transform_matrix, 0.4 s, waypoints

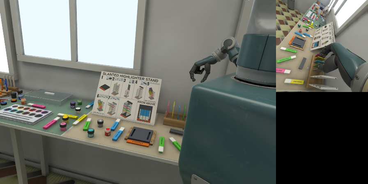R 393 -558 326, 2 10 -99, 96 29 5, 27, tips 15 25 124, 24 68 125, 6 68 125, -10 40 66, -22 39 60. Base. Camera 0 347 542, 63 -71 -32, -72 -69 8
matrix: -0.293 0.956 0.023 0.393 0.952 0.290 0.099 -0.558 0.088 0.051 -0.995 0.326; gripper: 0.027; thumb: 0.015 0.025 0.124; index: 0.024 0.068 0.125; middle: 0.006 0.068 0.125; ring: -0.010 0.040 0.066; little: -0.022 0.039 0.060
base: 0.000 0.000 0.000

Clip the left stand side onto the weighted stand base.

matrix: -0.462 0.887 0.014 0.415 0.887 0.461 0.036 -0.651 0.025 0.028 -0.999 0.277; gripper: 0.028; thumb: 0.015 0.026 0.125; index: 0.024 0.069 0.125; ring: -0.010 0.040 0.067; little: -0.021 0.039 0.060
base: 0.000 0.000 -0.001
